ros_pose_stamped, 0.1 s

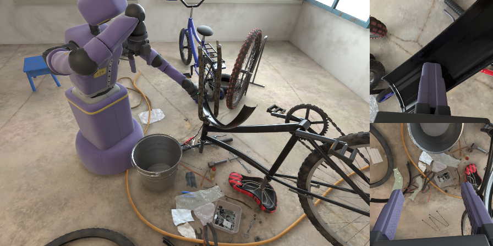R 377 19 780, 0 0 -100, 0 100 0, 68. L 390 487 351, 45 46 -77, 6 -87 -49, 0. Camera 941 -456 1158, -43 59 -68, 79 61 3
right_pose: {position: {x: 0.3769, y: 0.0191, z: 0.7798}, orientation: {x: 0.000, y: -1.000, z: -0.001, w: 0.000}}
right_gripper: {position: 0.0680}
left_pose: {position: {x: 0.3899, y: 0.4875, z: 0.3514}, orientation: {x: -0.940, y: 0.031, z: -0.231, w: 0.251}}
left_gripper: {position: 0.0000}

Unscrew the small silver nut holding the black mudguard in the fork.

right_pose: {position: {x: 0.3767, y: 0.0191, z: 0.7797}, orientation: {x: -0.001, y: -1.000, z: -0.001, w: 0.000}}
left_pose: {position: {x: 0.4116, y: 0.5031, z: 0.3506}, orientation: {x: -0.932, y: 0.031, z: -0.236, w: 0.272}}
